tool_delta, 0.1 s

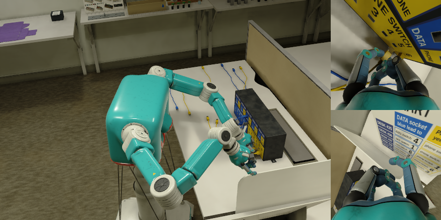R 286 989 958, 64 77 -8, -76 64 10, 0, tips 0 16 97, 19 0 123, 0 -15 73, -18 0 123. L 388 1261 1370, 59 80 5, 78 -59 21, 0, tips 0 -17 96, 14 0 121, 0 16 70, -10 0 119. Base. Camera 2014, -4 58 81, 100 7 0

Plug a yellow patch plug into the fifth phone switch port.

R500500500t500508489i500500500m500499505r500500500 L501499499501496501500t500493488i485500492m500501506r511500494 B500500500
